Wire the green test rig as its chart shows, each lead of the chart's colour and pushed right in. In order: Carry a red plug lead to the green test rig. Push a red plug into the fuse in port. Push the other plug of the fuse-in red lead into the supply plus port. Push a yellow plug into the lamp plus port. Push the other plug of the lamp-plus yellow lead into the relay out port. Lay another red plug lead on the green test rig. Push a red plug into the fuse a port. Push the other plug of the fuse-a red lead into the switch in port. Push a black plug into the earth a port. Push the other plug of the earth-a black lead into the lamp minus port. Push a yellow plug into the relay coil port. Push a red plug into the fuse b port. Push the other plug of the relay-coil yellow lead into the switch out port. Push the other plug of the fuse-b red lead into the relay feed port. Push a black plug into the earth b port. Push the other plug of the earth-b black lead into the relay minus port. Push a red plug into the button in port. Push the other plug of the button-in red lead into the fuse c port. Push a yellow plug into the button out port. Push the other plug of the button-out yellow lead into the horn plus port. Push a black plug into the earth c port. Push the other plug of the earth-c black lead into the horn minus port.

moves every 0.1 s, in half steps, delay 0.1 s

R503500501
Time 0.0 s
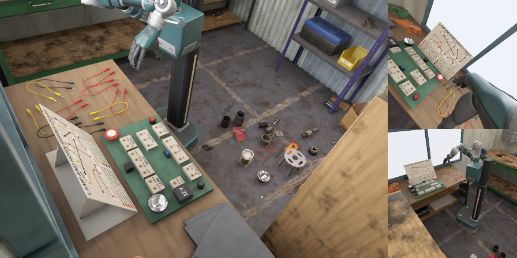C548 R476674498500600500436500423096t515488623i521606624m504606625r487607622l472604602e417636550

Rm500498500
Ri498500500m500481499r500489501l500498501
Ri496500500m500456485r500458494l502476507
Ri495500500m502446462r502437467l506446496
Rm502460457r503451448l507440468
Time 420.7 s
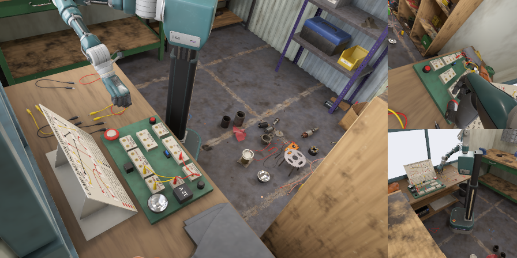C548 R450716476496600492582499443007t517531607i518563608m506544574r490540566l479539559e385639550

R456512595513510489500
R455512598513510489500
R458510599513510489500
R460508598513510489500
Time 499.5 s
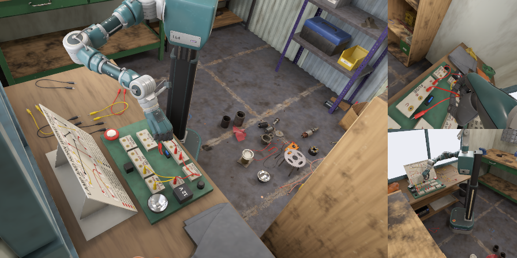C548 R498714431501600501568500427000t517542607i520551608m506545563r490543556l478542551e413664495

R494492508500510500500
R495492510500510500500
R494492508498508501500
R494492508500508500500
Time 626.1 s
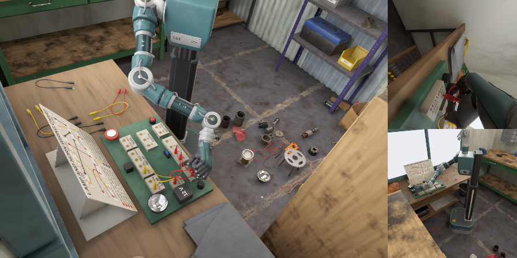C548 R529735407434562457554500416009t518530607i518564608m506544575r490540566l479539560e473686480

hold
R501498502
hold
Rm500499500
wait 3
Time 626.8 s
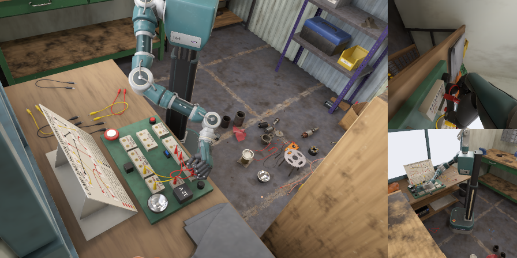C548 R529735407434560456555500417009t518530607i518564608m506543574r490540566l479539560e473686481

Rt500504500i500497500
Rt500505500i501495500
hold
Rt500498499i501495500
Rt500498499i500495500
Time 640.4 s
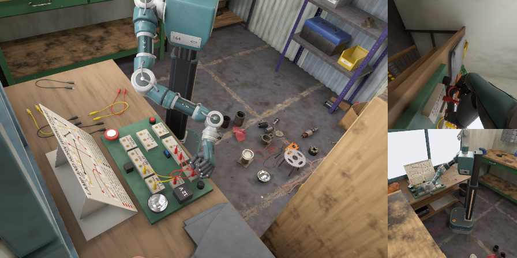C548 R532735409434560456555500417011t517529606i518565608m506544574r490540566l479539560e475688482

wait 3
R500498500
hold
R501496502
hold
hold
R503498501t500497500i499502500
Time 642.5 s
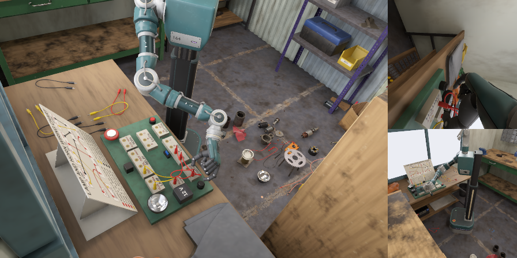C548 R536733408435560454558501418041t515508617i515585618m506544574r490540566l479539560e478687481

R503498514499506498500t500505493i500494492
R504496524499514498500t501511489i501489490
R504496537499526498500t501511491i501489492
R499498540499534498500t501510495i501491497
R491502543501538496500t502509498
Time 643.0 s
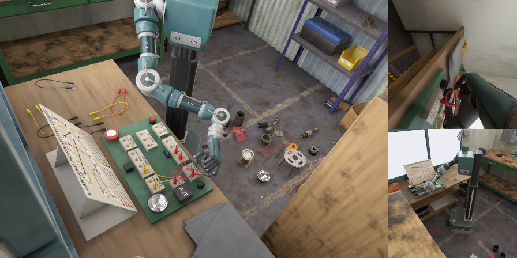C548 R536732412431561460550500413026t516518608i516575608m506544574r490540566l479539560e481688482

R483506542501540496500t502509500i501495500
R474508541501540497500t501506500i501495500e520508510
R467508539501538497500t500501501i500499500
R458506531501532497500t499497499i500495498m500500499r500500499l500500499
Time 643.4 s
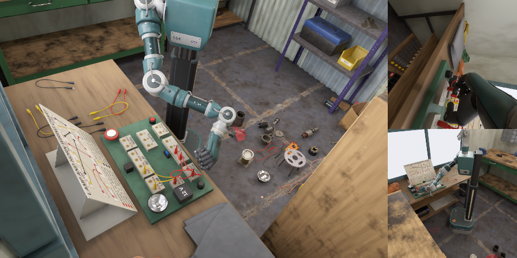C548 R533734421425563481524499403012t518529607i517567608m506544574r490540566l479539560e487691485

R453504524502528499500t500497500i500498500m500499500r500500501l500501500
R457502517501522502500t500500499i500499500r500500501l500501500
R468504511500514500500t501507498i501495498m500500499r500500499l500500499
R483502506500508500500t500502500i500499500m500501501r500500499l500499500
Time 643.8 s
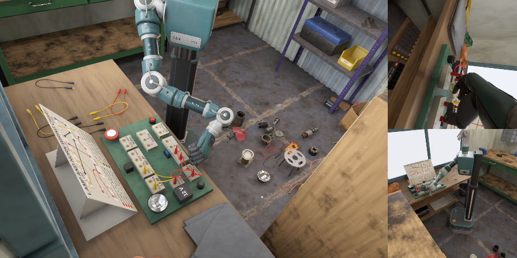C548 R524735427424564496504500400012t517527606i518565608m506543574r490540566l479540560e485693487

R495500504t500502500i500498500m500501500
Rt500499501i500502501m500500501r500500501
hold
hold
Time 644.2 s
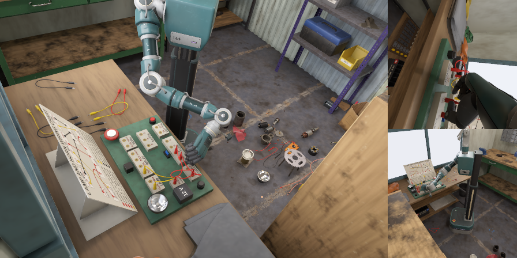C548 R522735428423564499501500400009t518530606i518564607m506543574r490540566l479539560e484694487

R494500500
R489502499
R487502500
R488502502
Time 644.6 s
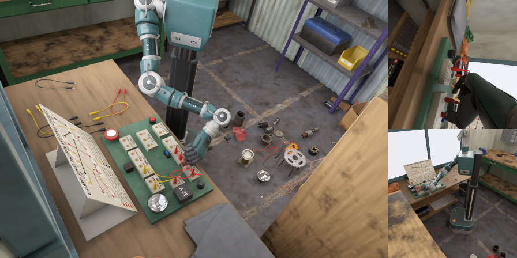C548 R521736427423564499501500400009t518530606i518564607m506543574r490540566l479539560e483694487

R488502502
R488500502
R490500501
R488500502
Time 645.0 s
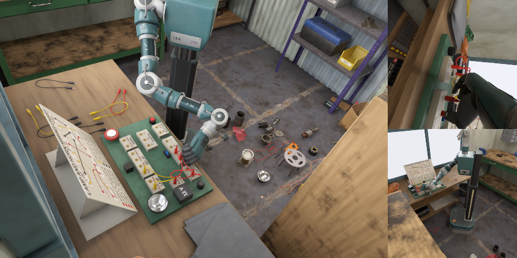C548 R518736428424564499501500400009t518530606i518564607m506543574r490540566l479539560e480695487

R488500502
R488500502
R492500501
hold
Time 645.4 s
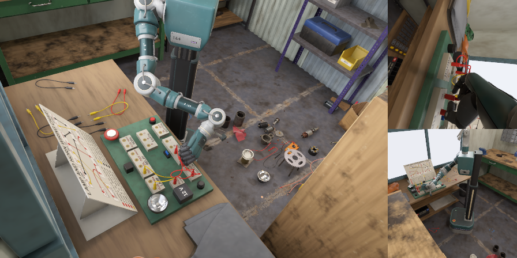C548 R516736427423564499501500400009t518530606i518564607m506543574r490540566l479539560e478695487

hold
hold
R499500503
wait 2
Rm500501501
hold
Rt500503500i500497500m500500501
R496500501t500505500i500495500
hold
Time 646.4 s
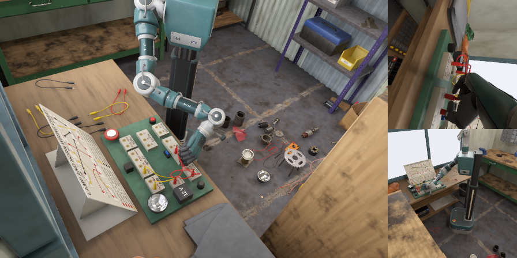C548 R516736428423564499501500400007t518531606i518563608m506544574r490540566l479539560e477695487

Ri500495500
Ri501495500
Rt500496500i501495500
Rt500501499i500497499
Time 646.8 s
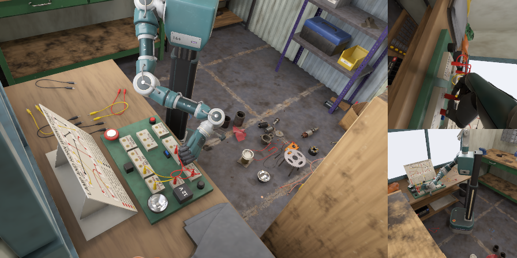C548 R515736427423564499501500400002t518534606i519558608m506543574r490540566l479539560e477695487

Rt501507497i501493496m500500497r500500497l500501498
Rt501513494i502489493l501500497
Rt501512494i502489493m500500497r500500497l501501497
R499498504t501512494i502489494m500500497r500500497l501501497
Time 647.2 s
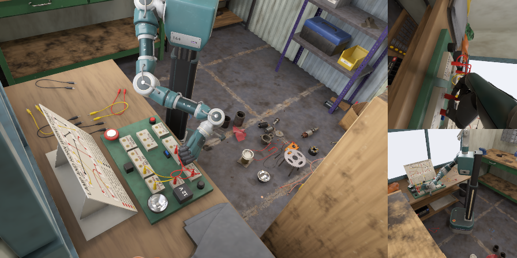C548 R515736427423564499501500400000t518535605i519556607m506543571r490540564l479539557e477695487

Rm500500497
Rm500500497r500500497l500500498
R499500503t501513493i503487492m500500497r500500497l500500498
Rt501514493i503486492m500500497l500500498
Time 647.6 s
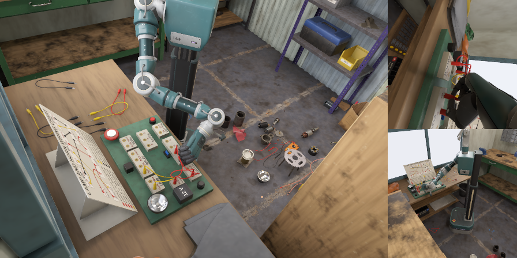C548 R515736427423564499501500400000t518536606i519557608m506543568r490540561l479540554e477695487

R499502503m500500497r500501497l500501498
Rm500500497l500501498
R497504503
Rm500501499r500501498l500501499
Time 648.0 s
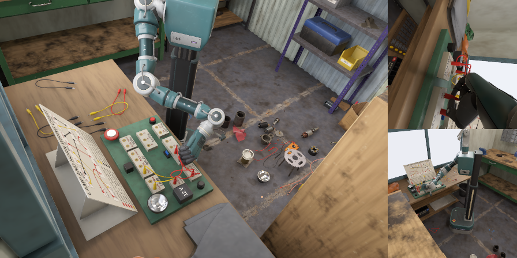C548 R515736427423564499501500400000t518536606i518557608m506544564r490541558l479541552e477695487

hold
hold
Ri503485491m500501499r499501499
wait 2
R497506503t502514492
R499510503
hold
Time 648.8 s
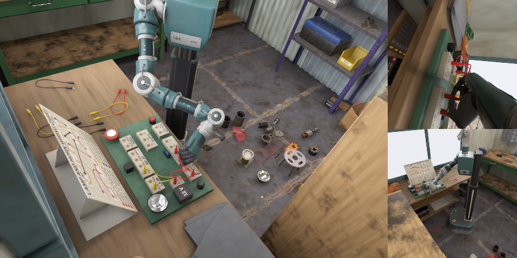C548 R515736427424564499501499400000t518536606i519557608m506545562r489543556l478542551e477695487

hold
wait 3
R497510503
R498510501
hold
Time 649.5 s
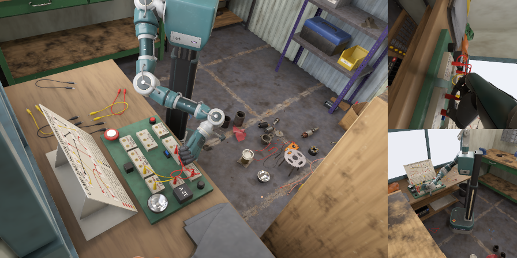C548 R515737427424564499501499400000t517536605i519557608m506545562r489543556l478542551e477695487

hold
hold
R497508503
hold
hold
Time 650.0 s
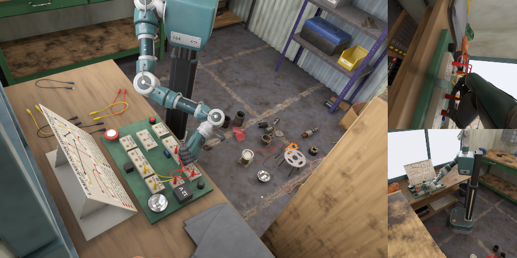C548 R515737427424565499501499400000t517536605i519557608m506545562r489543556l478542551e477695487

R499510503
R499512503
hold
hold
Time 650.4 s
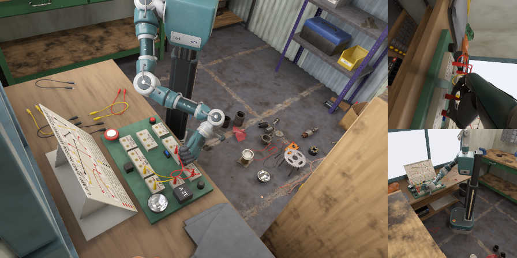C548 R515737427424565499501499400000t516536605i519557608m506545562r489543556l478542551e478696487

hold
hold
hold
R497512503
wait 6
R497514503
R497518503
hold
hold
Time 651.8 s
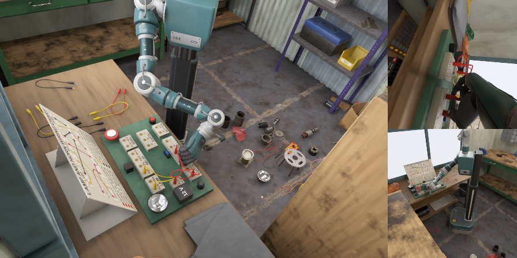C548 R516738427424565499501499400000t515536605i519557608m506545562r489543556l478542551e478696488

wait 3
R497510503
R497508503
R497506503
R497504503501500502500
hold
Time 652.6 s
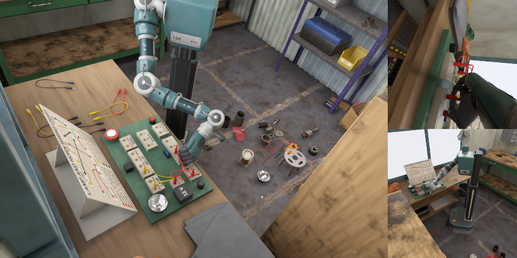C548 R516738427424565499501499400000t515536605i519557608m506545562r489543556l478542551e478696488

R497500503
hold
R497498503
R497496503
R497496503
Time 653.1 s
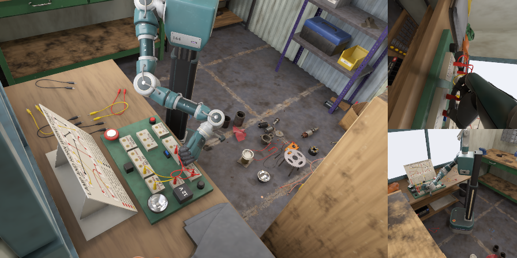C548 R516738427423564499501500400000t516536605i519557608m506545562r489543556l478542551e478696488

R497496503
hold
hold
hold
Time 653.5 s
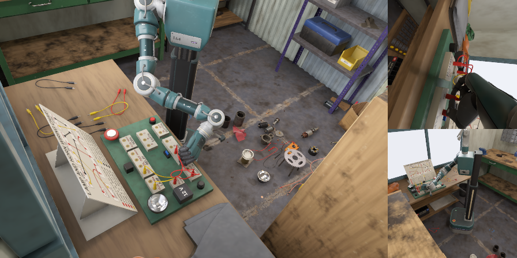C548 R515738427423564499501500400000t517536605i519557608m506545562r489543556l478542551e477696487

hold
R499494503e496492495
R499492503
hold
hold
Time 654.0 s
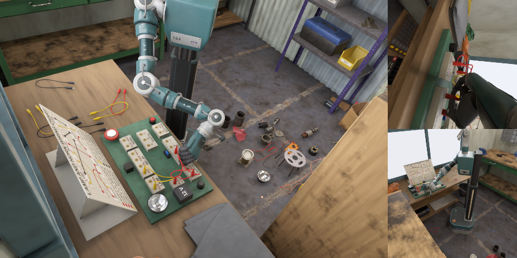C548 R515737428423564499501500400000t518536605i519557608m506545562r489543556l478542551e477695487

hold
hold
hold
R498492501
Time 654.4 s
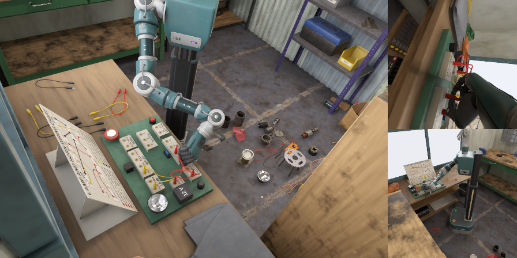C548 R515737428423564499501500400000t518536605i519557609m506545562r489543556l478542551e477695487

hold
hold
R498492501
hold
hold
hold
hold
R500490500
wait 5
Rt500513493i502486491m500500501r500500501
R498494501t500506497i501494495m500499505r500500503l501499503
Rt499497501i499504498m500498510r501498508l501497505
Rt498494501i498507499m500500508r500499506l500498504
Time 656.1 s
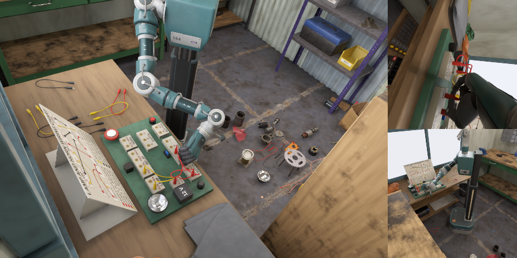C548 R515737427423564499501500400000t519536606i520557609m506545564r490542557l478541552e477695487

Rt498494501i498507500m500500507r500499503
Rr500500502l500500502
Rt500499500i500501500m500500505r500500502
R500500500r500500502
